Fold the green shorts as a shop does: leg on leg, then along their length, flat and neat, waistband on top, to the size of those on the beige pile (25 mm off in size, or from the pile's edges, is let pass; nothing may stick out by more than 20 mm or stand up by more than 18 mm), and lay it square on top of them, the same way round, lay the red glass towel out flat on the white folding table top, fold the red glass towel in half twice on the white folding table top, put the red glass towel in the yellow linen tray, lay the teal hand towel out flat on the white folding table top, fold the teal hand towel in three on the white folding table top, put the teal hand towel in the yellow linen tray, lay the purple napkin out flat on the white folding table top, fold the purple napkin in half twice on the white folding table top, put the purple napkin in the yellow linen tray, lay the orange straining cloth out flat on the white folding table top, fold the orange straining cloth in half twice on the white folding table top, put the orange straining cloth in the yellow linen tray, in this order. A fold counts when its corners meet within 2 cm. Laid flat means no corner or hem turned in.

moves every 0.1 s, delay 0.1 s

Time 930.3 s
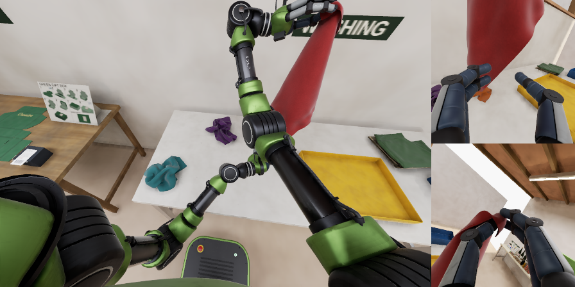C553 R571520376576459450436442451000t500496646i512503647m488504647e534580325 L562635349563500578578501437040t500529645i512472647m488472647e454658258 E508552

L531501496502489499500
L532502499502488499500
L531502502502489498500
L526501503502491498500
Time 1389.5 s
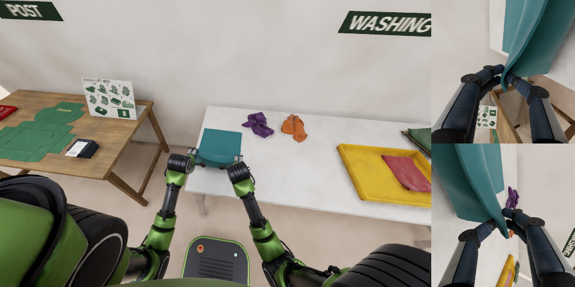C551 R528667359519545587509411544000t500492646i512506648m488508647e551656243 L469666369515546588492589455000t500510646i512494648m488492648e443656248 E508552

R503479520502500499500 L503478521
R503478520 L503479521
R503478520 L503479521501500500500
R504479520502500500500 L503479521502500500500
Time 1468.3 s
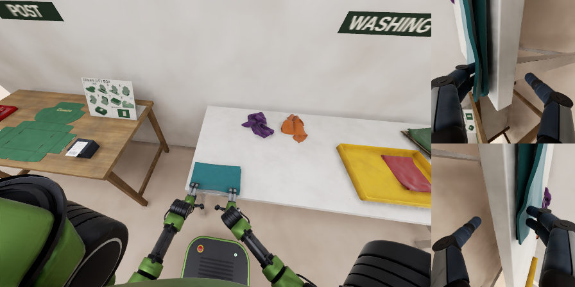C551 R523714325512552584508415552077t500453645i512547646m488547646e570651222 L469714333518553583489585449077t500547646i512453647m488453647e436645216 E508552

R499501491m500499500 L499500491501500500500
R499500490501500500500t500501500i500499500 L499500490i500499500m500499500
R499500490i500498500m500497500 L499500490t500496500i500502500m500502500
R499500490i500499500m500499500 L499500490t500499500
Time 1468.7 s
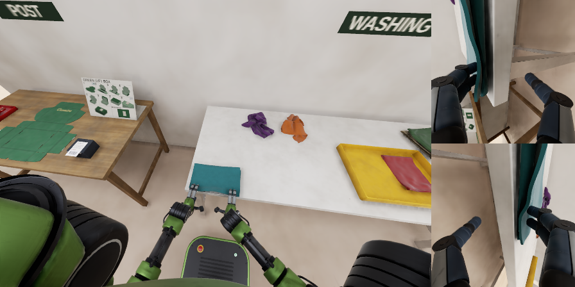C551 R522715322512551585508414551078t500453645i512548646m488548646e572650221 L469714329518552583489585449078t500547646i512452647m488452647e434644214 E508552

R499499490501500499500t500505500i500496500m500496500 L499499490501500500500t500497500
R499499491t500501500 L498499490t500500499
R498499491501500500500t500504500 L498499490501500500500t500498500m500501500
R499500491t500499500 L499499491501500500500t500492500i500505500m500505500
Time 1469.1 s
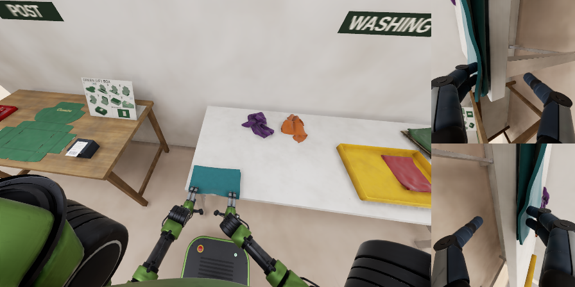C551 R522714319513550585507414550074t500456645i512546646m488546646e574650220 L468714326518551584489586450075t500545645i512453647m488453647e432642212 E508552

R499500491501500500500 L499500492t500498500i500501500m500501500
R499500493m500497500 L500500494501500500500t500502500i500502500m500503500
Ri500498500 L500500496
Ri500498500 Li500502499
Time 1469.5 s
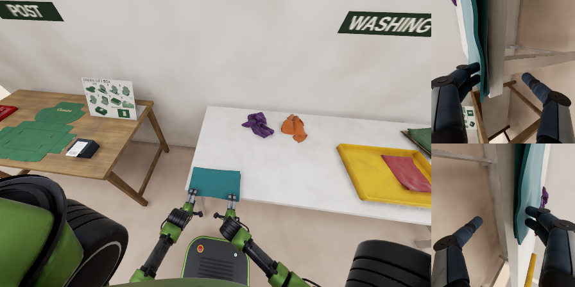C551 R522714317513550586507413549073t500455645i512545646m488545646e576649220 L468714324518550584489586451071t500543646i512455647m488454647e431641210 E508552

Lm500502499
Ri500498500m500497500
hold
Li500501500
Ri500498501m500498501 Lm500501500
hold
hold
Rm500498500
Li500500501m500501501
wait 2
Ri500499499
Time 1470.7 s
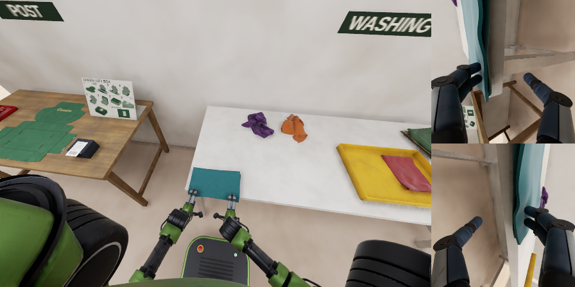C551 R522714316513549586507413549072t500455645i512544647m488544647e576649220 L468714323518550585489586451072t500545646i512456647m488456647e430641210 E508552

R500500501501500500500t500502500 L500500501501500499500t500498500i500501500
R501500502502500500500t500507500i500496500m500496500 L500499502502500499500t500494500i500504500m500505500
R502499503505500499500t500505500i500495500 L500499503505500499500t500495500
R503498505507500499500t500505500i500495500m500495500 L501498504508500498500t500495500i500505500
R503497505509500499500t500510500i500488500m500488500 L501497504509500498500t500490500i500511500m500511500
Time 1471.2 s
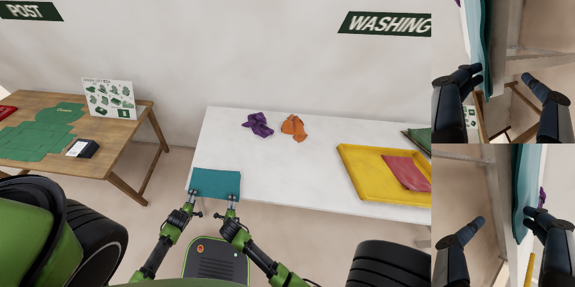C551 R522714317513546588506411546065t500460645i512541647m488542647e577649220 L468713324518547586490588454065t500540646i512458647m488459647e430641209 E508552

R502496505508499499500t500505500i500488500m500488500 L501495505508500497500t500495500i500512500m500512500
R501494504506499499500t500512500i500488500m500488500 L501494504506500498500t500489500i500512500m500512500
R501493503t500504500 L501493503t500499500i500504500m500504500
R501492503501500500500t500505499i500497499m500497499 L501493502501500500500t500494499i500503499m500503499
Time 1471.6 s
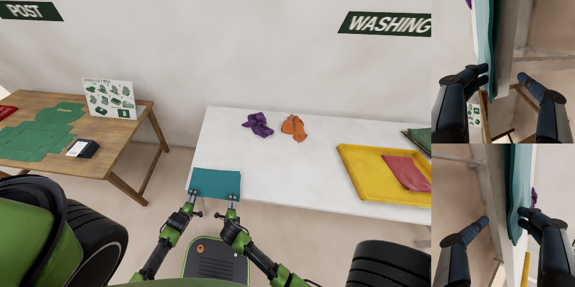C551 R523712319513538592505408538045t500469645i512531647m488532647e578649220 L469711326520538590492592463045t500532646i512469647m488469647e430640208 E508552

R500492502498500501500t500503500i500496500m500496499 L501491502498500500500t500496500i500504500m500504500
R500491502496500501500t500511500i500489500m500489499 L501491502496500501500t500488500i500513500m500513500
R500491502494500501500t500511500i500488500m500488500 L500490502494500501500t500488500i500512500m500512500
R501491502494501501500t500504500i500495500m500495500 L500491502494500502500t500495500i500506500m500506500
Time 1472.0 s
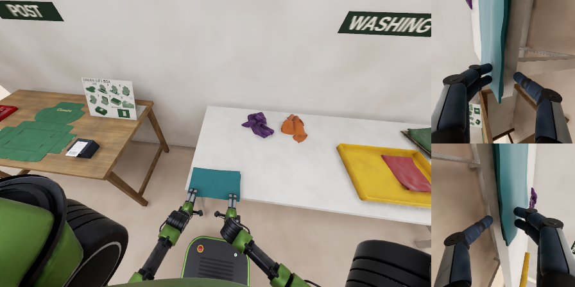C551 R523709320512541591506409540031t500476645i512524647m488524646e578649219 L469709326519541589492591460031t500524646i512476647m488476647e430640208 E508552

R500493502494500501500t500505500i500494500m500495500 L500492501494500501500t500495500i500506500m500506500
R500495501496500501500t500504500i500495500m500495500 L501495501496500501500t500495500i500506500m500506500
hold
R500499500499500500500t500505500i500494500m500495500 Lt500495500i500506500m500506500
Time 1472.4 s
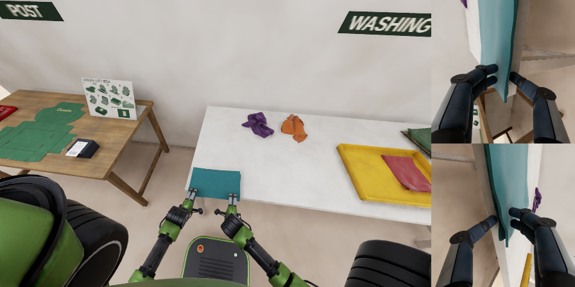C551 R523707320512546588507411546018t500482645i512517647m488518647e576649219 L469706327519547586490589454016t500517646i512484647m488484647e431641209 E508552

Rt500505500i500494500m500494500 Lt500495500i500506500m500506500
Rt500505500i500493499m500493499 Lt500495500i500506499m500506499
Ri500492499m500493499 Lt500495500i500507499m500507499
Rt500501499i500491498m500492498 Lt500494500i500507499m500507499
Ri500497499m500492499 Lt500498499i500507499m500507499
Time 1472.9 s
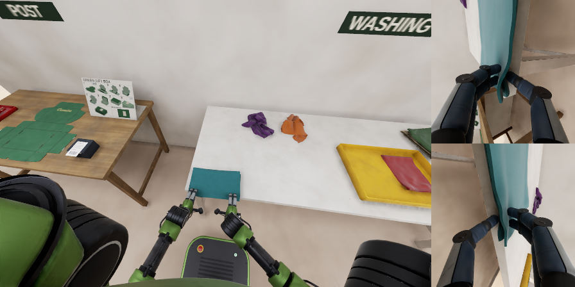C551 R523707320512547588507412546014t500484647i512514648m488515648e576649219 L469706327519547586490588454007t500513646i512489648m488489648e431641209 E508552

Rm500492499 Li500508499m500508499
Rm500492499 Lt500493497i500506497m500506497
Rm500491498 Lt500487495i500509496m500509496
Rt500505498i500493498m500493497 Lt500482493i500512494m500512494
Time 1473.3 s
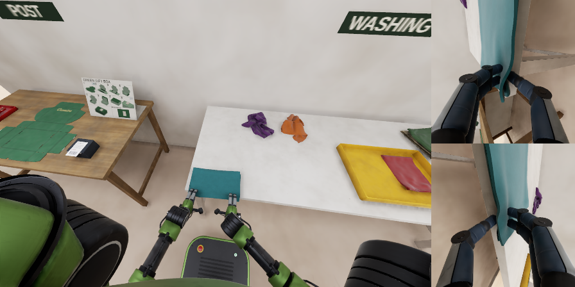C551 R523707320512547588507412546014t500482646i512514648m488513649e576649219 L469706327519546586490589455006t500514647i512491648m488490648e431641209 E508552

Rt500510496i500489496m500490495 Lt500482493i500513494m500513494
Rt500515494i500486494m500486493
Lt500484493
hold
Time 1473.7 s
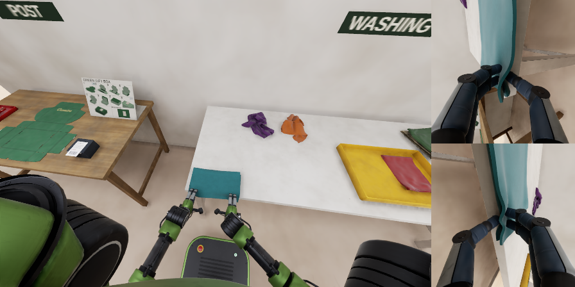C551 R523707321512547588507412546006t500488644i512510646m488510647e576649219 L469706327519546586490589455004t500511646i512490648m488490648e431641209 E508552

Rm500488495
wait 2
R501497499 L499497500499500500500
R500492498498501500500 L499492501498500501500
R500486499i500490496 L500486502498500501500
R500481500498501500500 L500482503498500501500
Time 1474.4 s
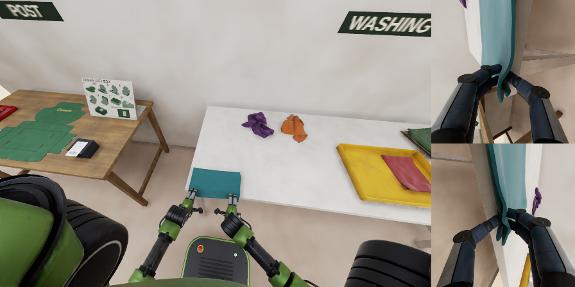C551 R523705320512548587507412547004t500488644i512510646m488509647e576649219 L469705327519548586490588453004t500511646i512490648m488490648e431641209 E508552

R501478503 L501479506
R501478506 L501479508
R502480510 L502480511
R502481512 L502481512
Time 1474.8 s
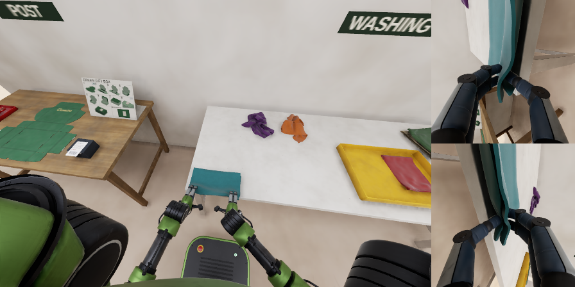C551 R523698321513549586507413548004t500488644i512510646m488509647e575649218 L469698329519549585489587452004t500511646i512490648m488490648e432641210 E508552

R502482514 L502483513
R502483514 L502483514
R502483514 L502483515
R503483514 L502483514
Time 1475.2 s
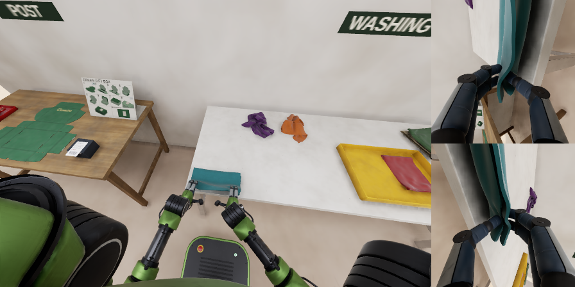C551 R523692326513549586507413548004t500488644i512510646m488509647e572650219 L470692334519549585489587452004t500511646i512490648m488490648e434643213 E508552

R503482515 L502483514501500500500
R503483515 L502483515
R502482515501500500500 L502483515501500500500
R502483515 L502483515
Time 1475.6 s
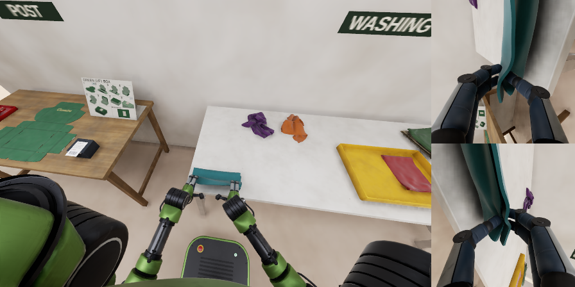C551 R524686332513549586507413548004t500488644i512510646m488509647e569651222 L471686339519549585489587452004t500511646i512490648m488490648e436645217 E508552

R502484515502500499500 L502484515501500500500
R503484515 L502484515
R503485515 L502484516501500500500
R502484516501500500500 L502484516
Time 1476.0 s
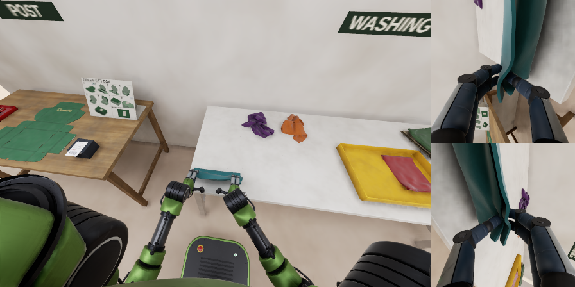C551 R525680337513547587507412547004t500488644i512510646m488509647e566652225 L471680345519548586490588453004t500511646i512490648m488490648e438647222 E508552

R502485516 L502484516502500500500
R503485517501500500500 L503484516
R503485517502500500500 L502485515
R503485516 L502485516501500500500
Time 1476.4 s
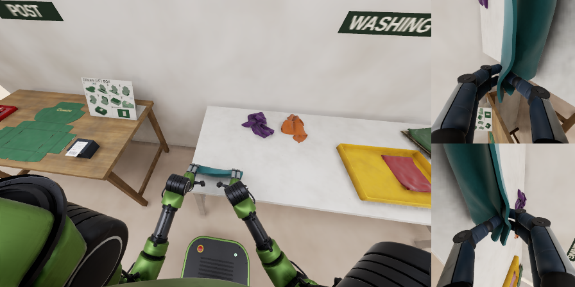C551 R526675343513546588507411546004t500488644i512510646m488509647e562653229 L472675350519547586490588455004t500511646i512490648m488490648e440649227 E508552

R503485516 L502486517501500499500
R503485516 L502486517
R503486517501500499500 L502486517501500500500
R503487517502500499500 L503486517502500500500
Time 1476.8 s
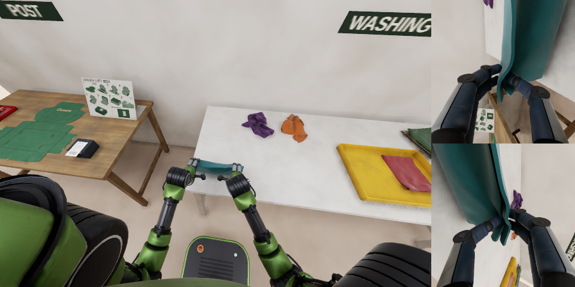C551 R526670349513545588507411545004t500488644i512510646m488509647e559653234 L473670356519546587490589455004t500511646i512490648m488490648e443651234 E508552

R503487517 L503486518
R503487517 L503486518
R503486517501501500500 L503486517501500500500
R503487517501501500500 L503487517
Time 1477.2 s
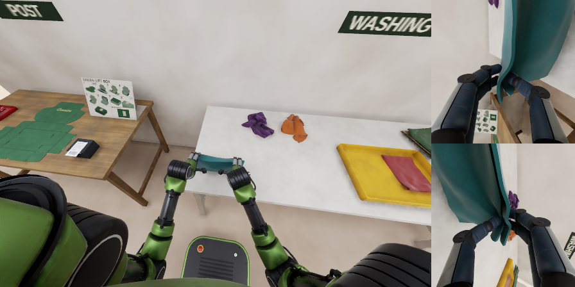C551 R526669355514544589507410543004t500488644i512510646m488509647e553656238 L472669364520544587490590457004t500511646i512490648m488490648e441656242 E508552

R503486518502500500500 L502487518502500500500
R503487517 L502487518
R503486517502500500500 L502486517502500500500
R503486517502500500500 L503486517502500500500
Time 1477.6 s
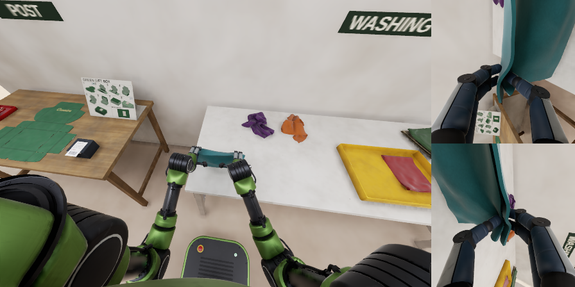C551 R527664362514543589507410542004t500488644i512510646m488509647e551656244 L473664370521543588490590458004t500511646i512490648m488490648e443656249 E508552

R502486518502500499500 L503487517502500499500
R502486517502500499500 L502487517503500499500
R502486517503500500500 L502487517
R503487517503500500500 L502487517503500500500
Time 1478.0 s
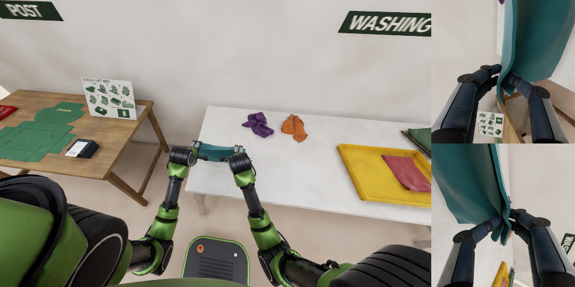C551 R527660368515541590506409540004t500489644i512510646m488509647e549655250 L474660376521541589491591461004t500511646i512490648m488490648e445656256 E508552

R502489514 L502488514
R502491510 L502491510
R501494505501500500500 L501494505
hold
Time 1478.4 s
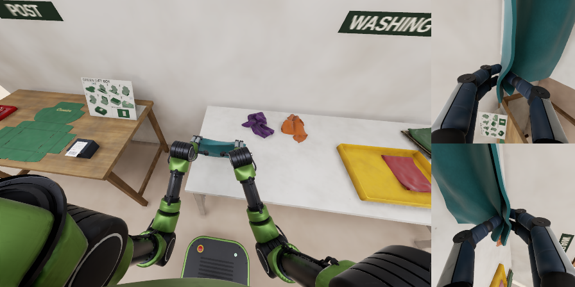C551 R528656373514539591506408538004t500489644i512510646m488509647e547654254 L475657381521539590491592462004t500511646i512490648m488490648e446656261 E508552

hold
L500499499
hold
hold
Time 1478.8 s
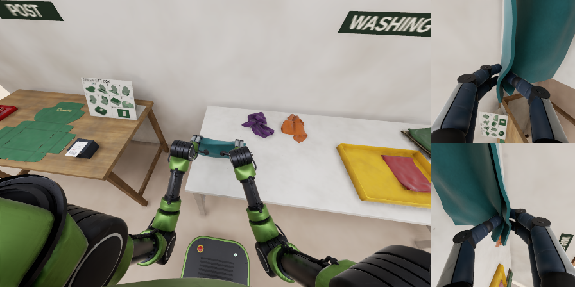C551 R528656373514538591506408538004t500489644i512510646m488509647e547654255 L475656382521539590491592462004t500511646i512490648m488490648e447656262 E508552

hold
R501499499
R501499498
hold
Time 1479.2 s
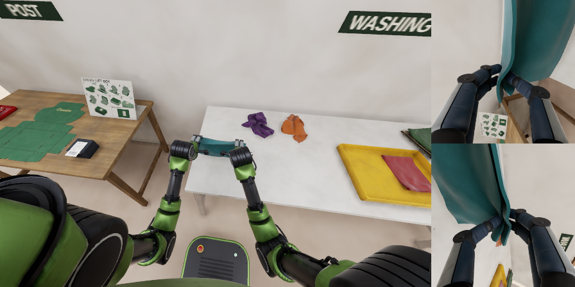C551 R528656373514538591506408538004t500489644i512510646m488509647e547654255 L475656382521539590491592462004t500511646i512490648m488490648e447656262 E508552

hold
hold
hold
hold
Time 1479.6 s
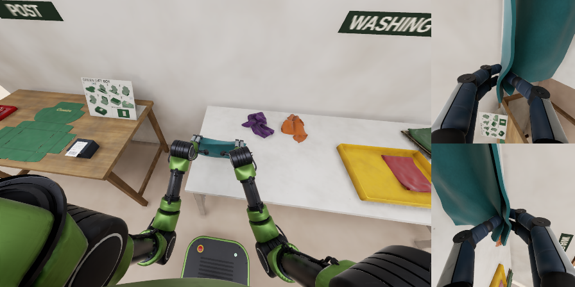C551 R528656373514538591506408538004t500489644i512510646m488509647e547654255 L475656382521539590491592462004t500511646i512490648m488490648e447656262 E508552

hold
hold
hold
hold
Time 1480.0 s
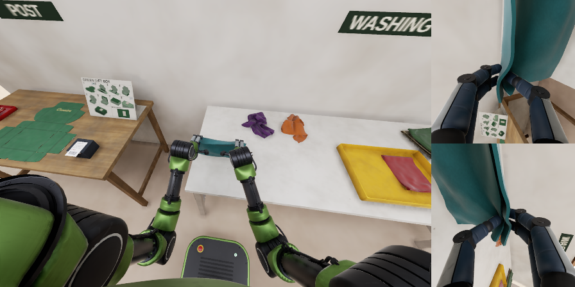C551 R528656373514538591506408538004t500489644i512510646m488509647e547654255 L475656382521539590491592462004t500511646i512490648m488490648e447656262 E508552

hold
B500499500
B500496500
B500491500
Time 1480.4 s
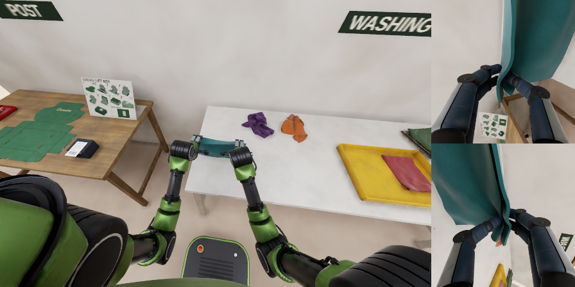C551 R528656373514538591506408538004t500489644i512510646m488509647e547654255 L475656382521539590491592462004t500511646i512490648m488490648e447656262 E508552

B501485500
B501480500
B501475500
R502499499 B501470500
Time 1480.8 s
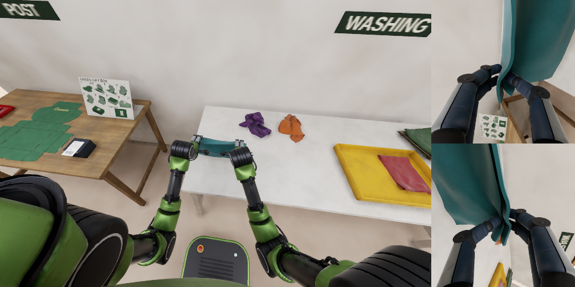C552 R532659371515538591506408538004t500489644i512510646m488509647e550658253 L479660380521539590491592462004t500511646i512490648m488490648e449659260 E508552

B502466501
B502462501
B502458500
B502453500
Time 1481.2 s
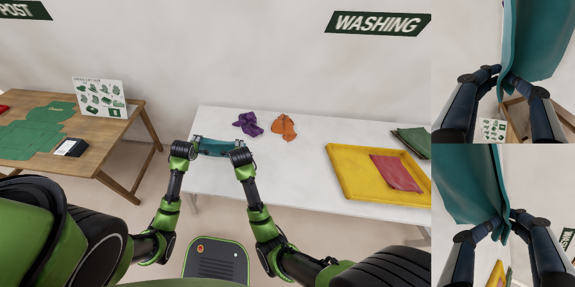C552 R535660368514538591506408538004t500489644i512510646m488509647e553659250 L481660376520539590491592462004t500511646i512490648m488490648e452660257 E508552

B502449500
B502446500
B503443500
B503439501
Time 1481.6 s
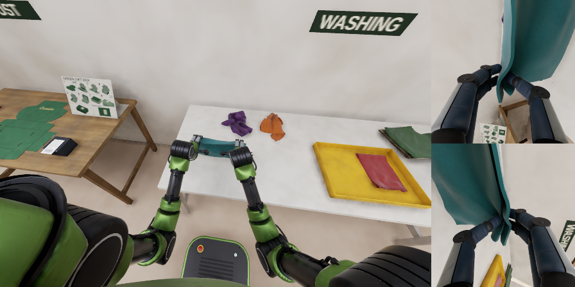C552 R533658370514538591506408538004t500489644i512510646m488509647e550657252 L480659378521539590491592462004t500511646i512490648m488490648e449658259 E508552

B503436501
B503434500
B503432500
B503429501
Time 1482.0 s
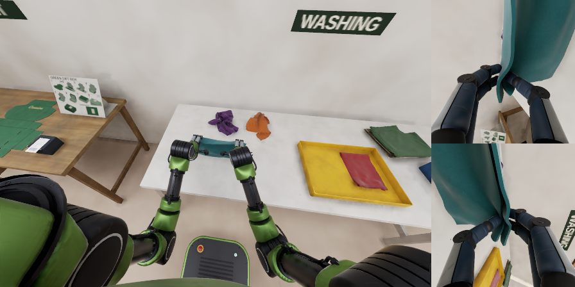C552 R533657371514538591506408538004t500489644i512510646m488509647e549656253 L479658379520539590491592462004t500511646i512490648m488490648e449657260 E508552

B503428501
B503427500
B503426500
B503425501
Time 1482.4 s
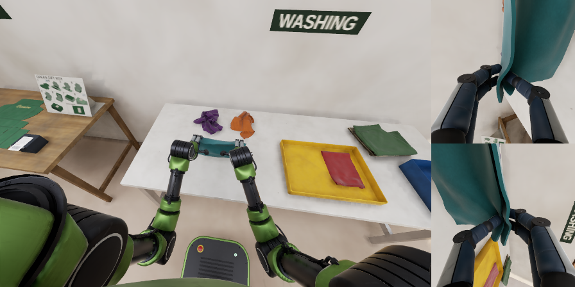C552 R534657373514538591506408538004t500489644i512510646m488509647e550656255 L481657381521539590491592462004t500511646i512490648m488490648e449657262 E508552

B503425501
B504425500
B504426500
B503427501
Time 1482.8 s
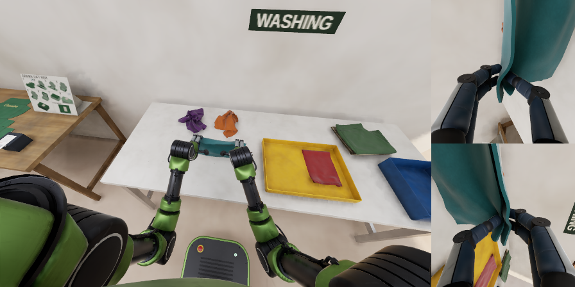C552 R534658371514538591506408538004t500489644i512510646m488509647e550656253 L480658379520539590491592462004t500511646i512490648m488490648e449658259 E508552

B503428501
B503429500
B503430500
B503433500
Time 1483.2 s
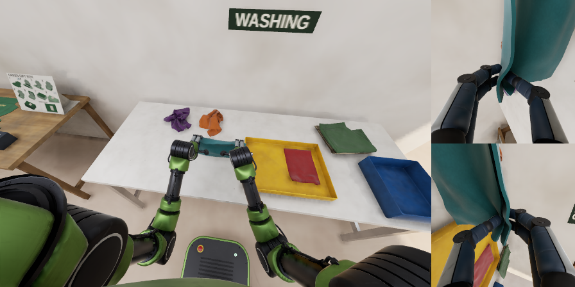C552 R537658370514538591506408538004t500489644i512510646m488509647e553656252 L483658378520539590491592462004t500511646i512490648m488490648e452658259 E508552

B503435501
B503438501
B503441500
B502445500
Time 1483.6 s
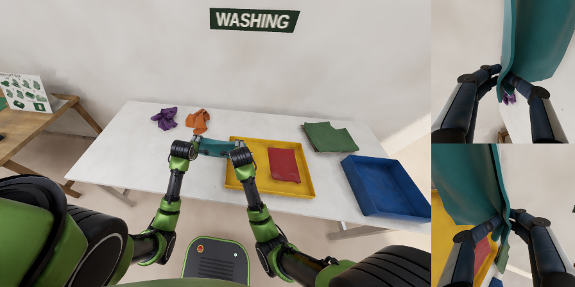C552 R533657371514538591506408538004t500489644i512510646m488509647e550655253 L479657379520539590491592462004t500511646i512490648m488490648e449657260 E508552

B502448500
B502452500
B502456500
B502460501
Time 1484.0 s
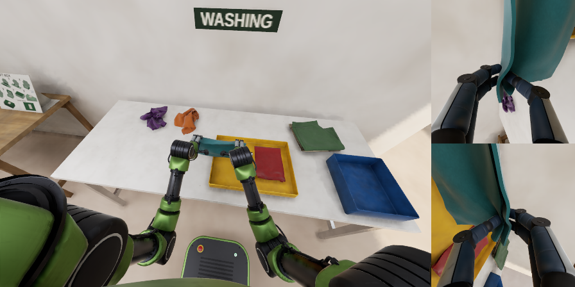C552 R531656372515538591506408538004t500489644i512510646m488509647e547655253 L477657380521539590491592462004t500511646i512490648m488490648e446656261 E508552

B502464501
B501469500
B501473500
B501478500
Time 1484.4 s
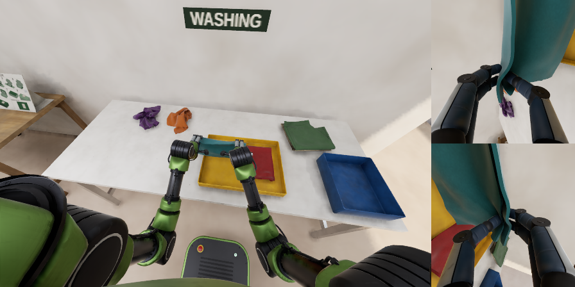C552 R536653371514538591506408538004t500489644i512510646m488509647e553651253 L482653380521539590491592462004t500511646i512490648m488490648e452653260 E508552

B501483500
B501489500
B500494500
hold
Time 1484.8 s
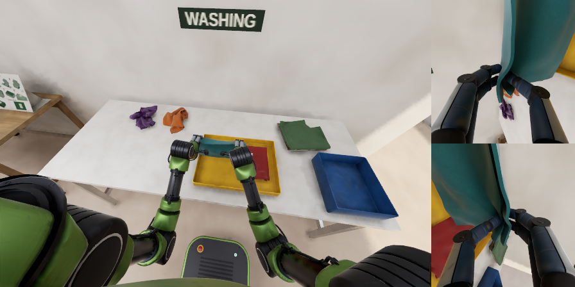C552 R531659372514538591506408538004t500489644i512510646m488509647e549657254 L478659381521539590490592462004t500511646i512490648m488490648e449659261 E508552

hold
hold
hold
hold
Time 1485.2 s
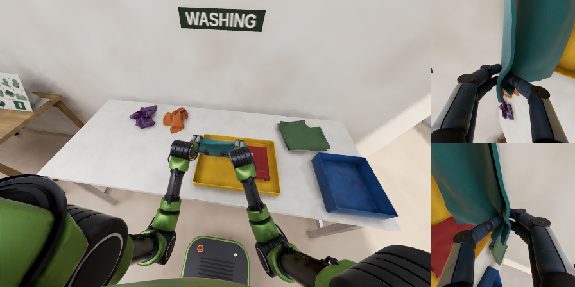C552 R531659372515538591506408538004t500489644i512510646m488509647e551657254 L478659381521539590491592462004t500511646i512490648m488490648e450659261 E508552

hold
hold
hold
hold
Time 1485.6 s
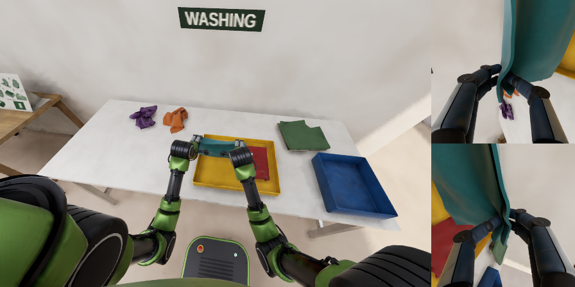C552 R531659372515538591506408538004t500489644i512510646m488509647e550657254 L478659381521539590491592462004t500511646i512490648m488490648e449659261 E508552

hold
hold
hold
hold
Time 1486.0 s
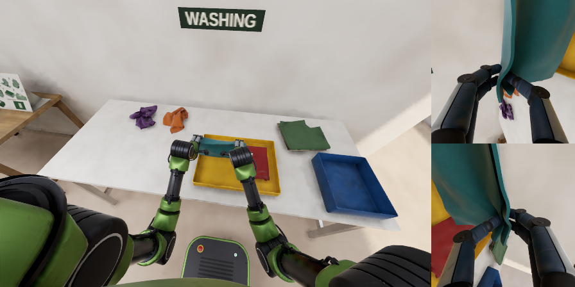C552 R531659372515538591506408538004t500489644i512510646m488509647e550657254 L478659381521539590491592462004t500511646i512490648m488490648e450659261 E508552

hold
hold
hold
hold
